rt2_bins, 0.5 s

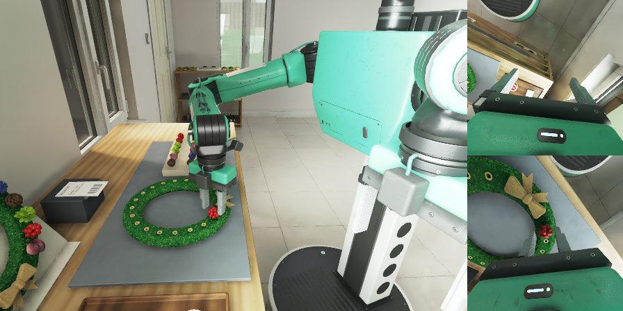R 526 3 73, 0 0 -100, -62 79 0, 39. L 417 402 252, 0 0 -100, 0 100 0, 110. Base. Camera 677 544 485, -32 -84 -43, -94 35 1

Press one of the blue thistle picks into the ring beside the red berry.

0 124 78 154 128 128 116 164 128 128 128 128 128 128 0 128 128 128
